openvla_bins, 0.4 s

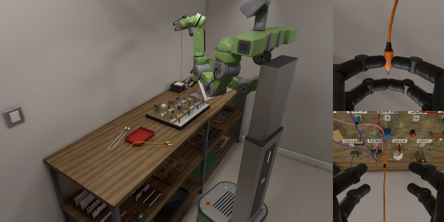R 165 -192 1795, -47 57 67, -57 38 -73, 59, tips 18 -38 146, 18 37 146, -18 38 146, -18 -38 146. L 78 -611 1635, -47 -25 85, -80 53 -28, 6, tips 18 11 130, 18 -11 131, -18 -6 130, -18 6 130. Base. Camera 921, 0 -89 -47

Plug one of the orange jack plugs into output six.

103 142 162 137 126 132 63 128 141 128 128 115 128 128 116 128 128 140 128 128 128 128 128 128 128 0 128 128 128 128 128 128 128 128 128 128 128 128 128 128 128
